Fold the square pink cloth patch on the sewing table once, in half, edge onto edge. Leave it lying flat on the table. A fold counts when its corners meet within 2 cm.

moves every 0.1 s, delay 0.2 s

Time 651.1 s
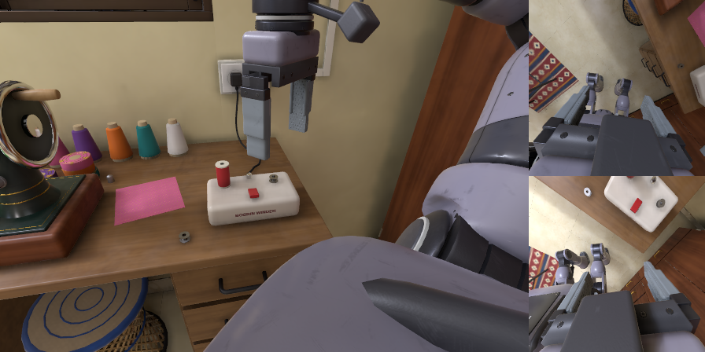C532 R506535335499600499556501583094e577495327 L434531284501600500556499583094e426490213

hold
R499504500500500503500
R497511501499501507497
R495518502499502512500
R491522503498503516494
R486523504498503519500
R481522506498504519490e511550515
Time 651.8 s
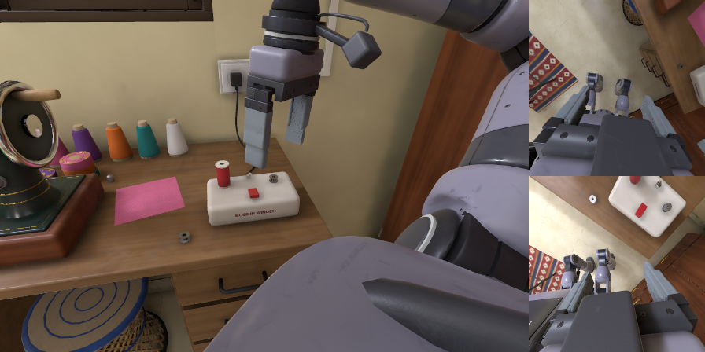C532 R504542336484599498557511581087e583507332 L434531284501600500556499583094e426490214

R473521508497505518500
R466521512497506517489
R465519514497506512500
R469513513498505506500
R474510514498505503500
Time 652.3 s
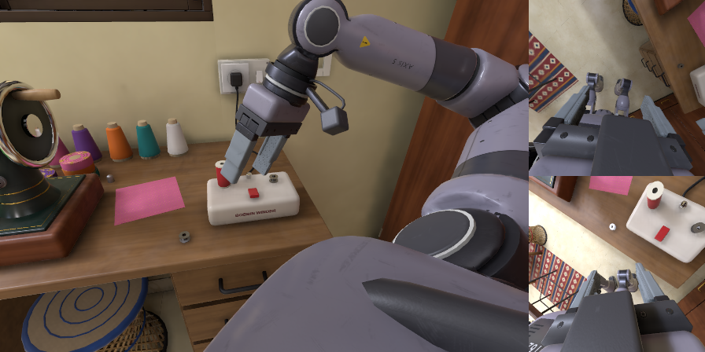C532 R490553341455589496558532575066e584526339 L434530284501600500556499583094e426490213

R475509514499506502489e458556527
R469509517499506499500e448544523
R458509520499507496490e433534521
R454512523499508492500e428524516
R454512525499508490493e434507510
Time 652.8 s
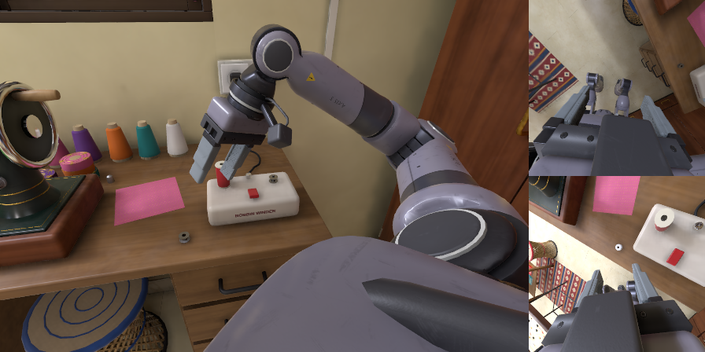C532 R474559349454589498565535567045e559550352 L434531284501600500556500583094e426490213

R455512525500508488500e441491506
R456513526500509487496e445481502
R457515528501509486500e448477498
R458517529501509486500e447476493
R461521530501509487500
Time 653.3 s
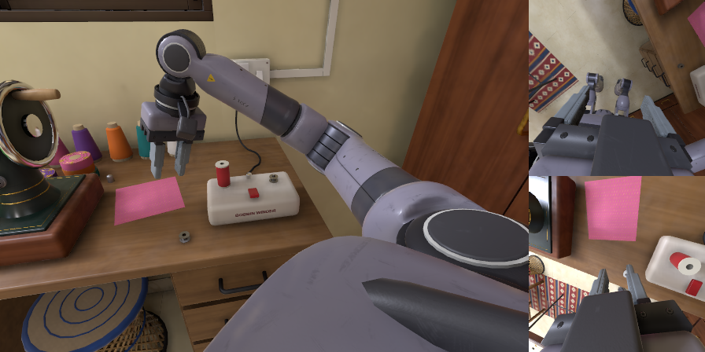C532 R450566362476597503581518556034e527546355 L434530284501600500556500583094e426490213

R464525529502508489500
R470531527502507492500
R477534524501506495500
R485533520501505498500
R492528514501503500500
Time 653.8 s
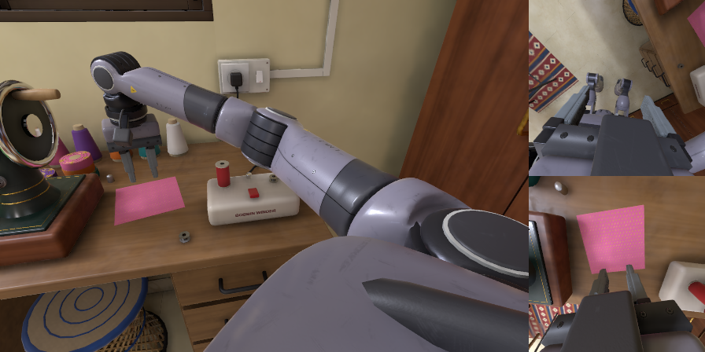C532 R433579375496600507589500545034e501540346 L434530284501600500556500583094e426490214

R497519509500502501500
hold
hold
R500501500500500500500
hold
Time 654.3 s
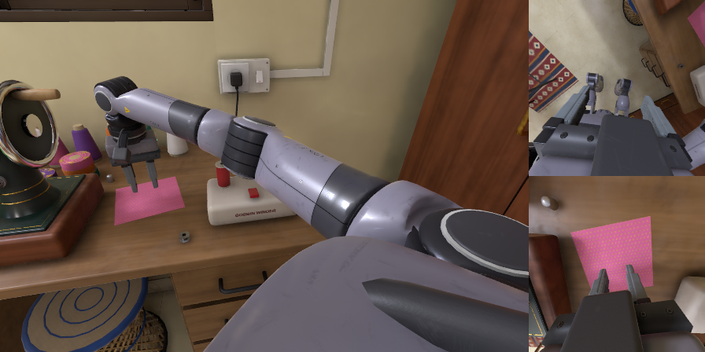C532 R431587379496600508591500542034e497542343 L434530284501600500556500583094e426490214

hold
R500508500
R499519500500499500500
R498523500
R498516500
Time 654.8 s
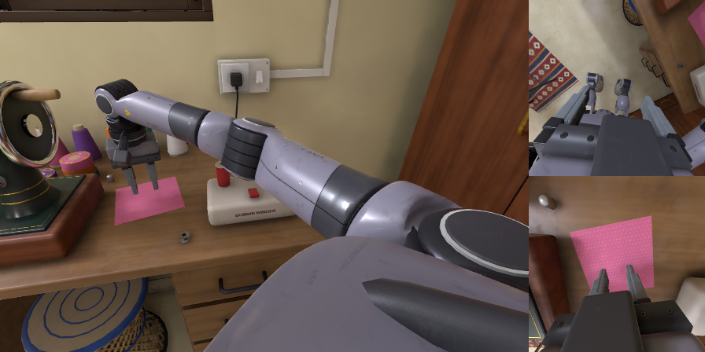C532 R431591379496600508591500542034e497544343 L434530284501600500556499583094e426490214

R499508500
R500505500
R500505500
R500504501
R500504501
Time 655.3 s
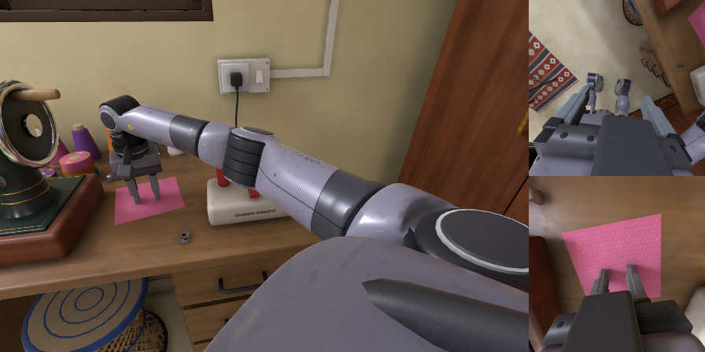C532 R430596379496600508590500543034e497546343 L434530284501600500556499583094e426490214

hold
hold
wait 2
R500505500501500499492
hold
hold
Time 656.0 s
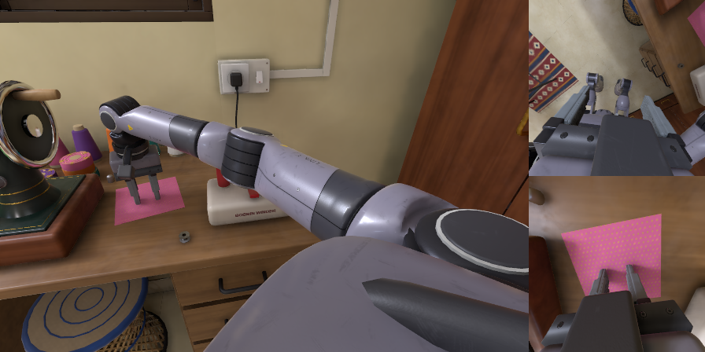C532 R430596379497600508590499543034e496546343 L434530284501600500556499583094e426490214

R500504501
hold
hold
R501505500500500500493
hold
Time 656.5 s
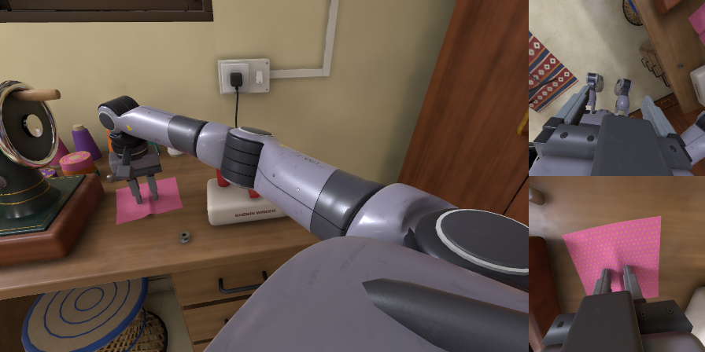C532 R430596379497600509590499543026e496546343 L434530284501600500556499583094e426490214

R501505500500500499493
hold
R500505500500500499494
R500505501500500500494
hold
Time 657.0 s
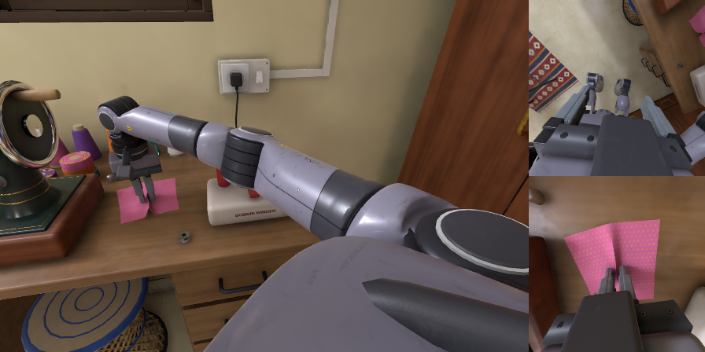C532 R430596379497600509590499543004e496546343 L434530284501600500556499583094e426490214

hold
R500504500
hold
R500505500500500500495
hold
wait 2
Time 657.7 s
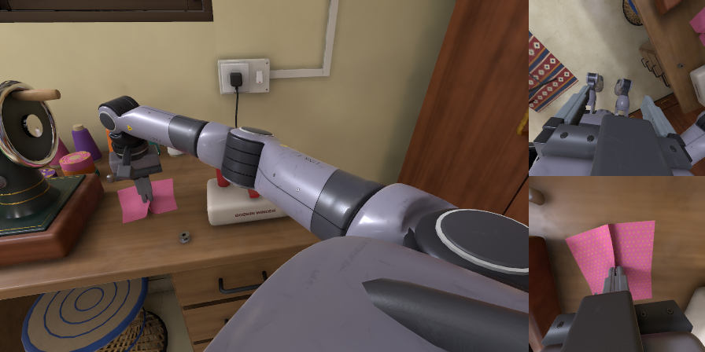C532 R430596379497600509590499543002e496546343 L434530284501600500556499583094e426490214

R495486498497500505500
R490468495494500512500
R487456494493500515500
R490460494493500514500
R507479503496500509500
R527499512
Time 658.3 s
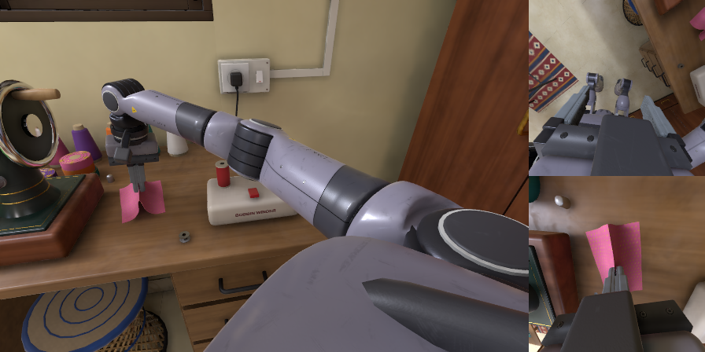C532 R426583377481598501589517542002e500542345 L434530284501600500556499583094e426490214

R536514517
R534520516
R532524515
R530526514
R525524512
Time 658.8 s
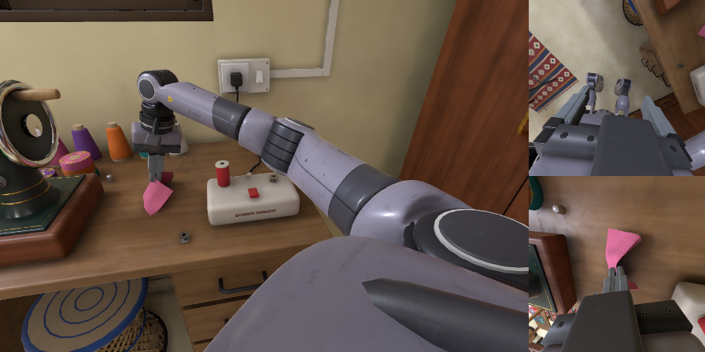C532 R440585384476597499588523542002e517547352 L434530284501600500556499583094e426490214

R518520509
R510511505
hold
R500500500
hold
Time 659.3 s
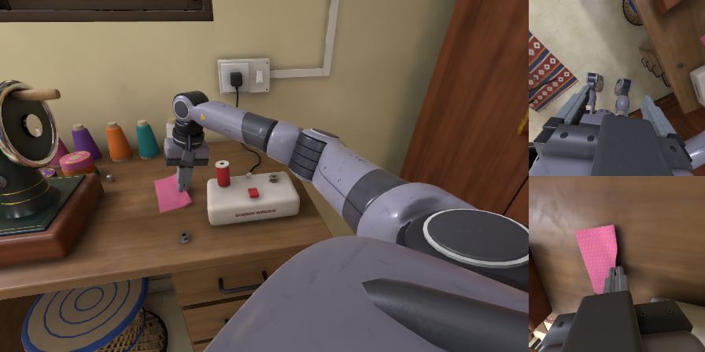C532 R450595388476597499588523542002e525551354 L434530284501600500556499583094e426490213

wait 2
R500499500500500500526
R500498500
R500497500
R500496500
R500494500
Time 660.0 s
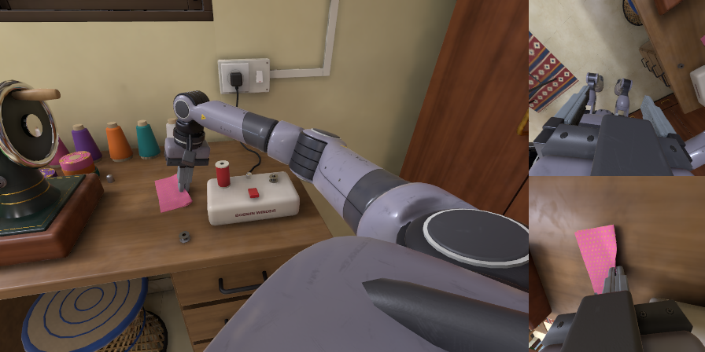C532 R449594388476597499588522542002e525551354 L434530284501600500556500583094e426490214

R501489499
R503475496
R506462492
R512458486
R516463482
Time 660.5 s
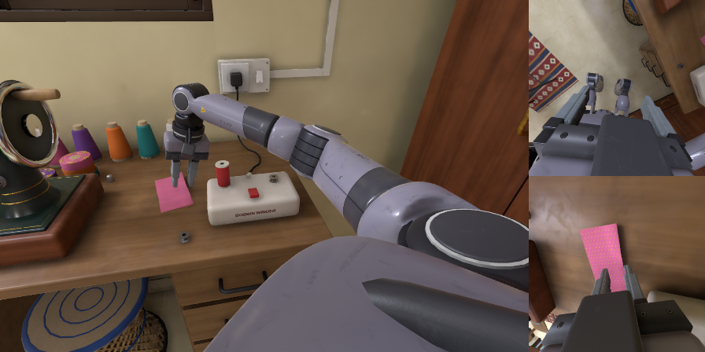C532 R451584387476597499588523542028e526547354 L434530284501600500556500583094e426490213

R517471482
R514479483
R508489490
hold
hold
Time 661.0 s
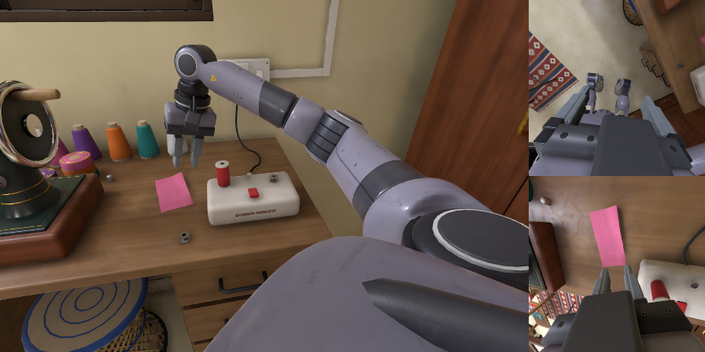C532 R457570379476597499588523542028e534543356 L434530284501600500556499583094e426490214

hold
hold
R500500500
hold
hold
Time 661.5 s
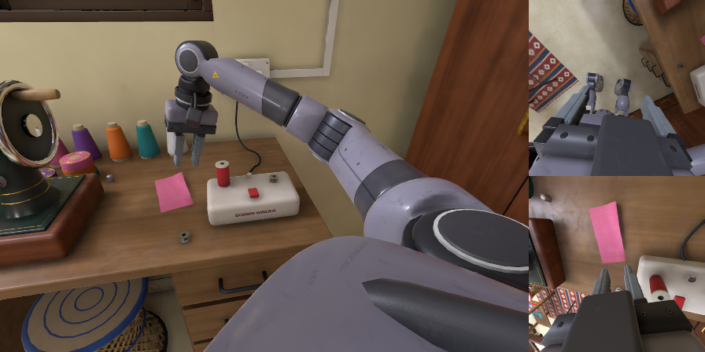C532 R457570379476597499588523542028e533543356 L434530284501600500556499583094e426490214

hold
hold
hold
hold
hold
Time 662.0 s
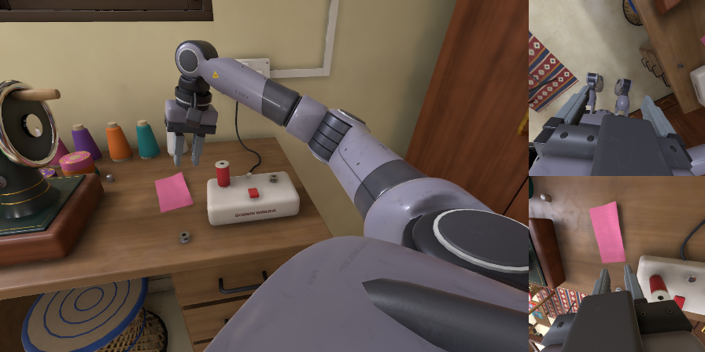C532 R457570379476597499588523542028e533543356 L434530284501600500556500583094e426490213

done
